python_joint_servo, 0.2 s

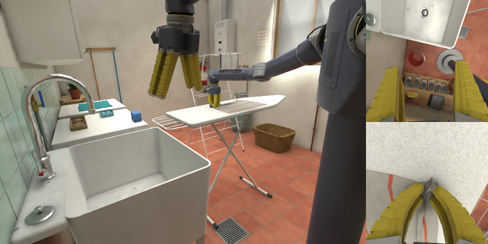R joints 56 54 -44 49 100 -110 -28, 612 -687 337, 0 1 -100, 77 -64 0, 14. L joints 120 55 -109 125 129 -95 76, 489 269 602, 15 -5 -99, -34 -94 0, 110. Camera 284 725 679, 37 -88 -30, -93 -37 -6
right.servo_j([0.976, 0.946, -0.765, 0.861, 1.746, -1.912, -0.488])
right.gripper.move(0.014)
left.servo_j([2.086, 0.962, -1.894, 2.179, 2.254, -1.664, 1.331])
left.gripper.move(0.110)

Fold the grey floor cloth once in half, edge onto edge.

right.servo_j([0.974, 0.944, -0.767, 0.860, 1.741, -1.909, -0.489])
right.gripper.move(0.008)
left.servo_j([2.087, 0.962, -1.894, 2.180, 2.255, -1.664, 1.332])
